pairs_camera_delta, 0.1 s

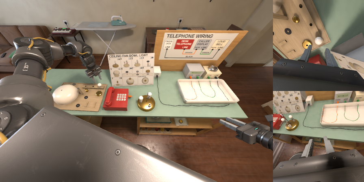R 475 158 483, -24 -20 95, 95 -24 19, 35. L -345 -99 807, 0 61 79, 70 -57 44, 45. Base. Head 22 53. Camera 710, 0 -61 -80

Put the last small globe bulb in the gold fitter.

R: position x=+1 y=+0 z=+0 | L: position x=-5 y=+7 z=+13 rotation rx=+0.5 ry=-2.7 rz=-3.6
